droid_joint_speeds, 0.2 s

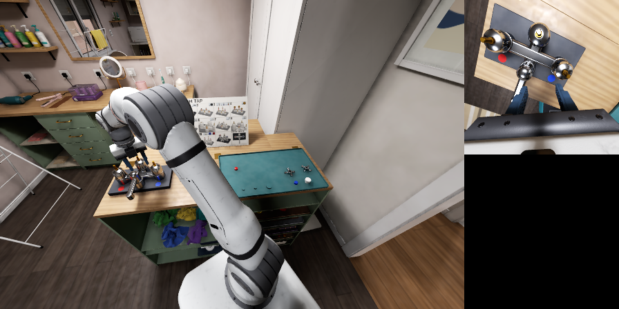R joints -21 31 85 0 64 15, 609 211 160, 0 0 -100, 11 -99 0, 52. Torso joints 480. Base. Head -31 43. Camera -5 107 657, 63 -38 -68, -51 -86 0

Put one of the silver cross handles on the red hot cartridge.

[0.31, -0.37, 0.68, 0.00, -0.32, -0.39, 0.53, 0.000, 0.000, 0.000, 0.00, 0.00, 0.00]
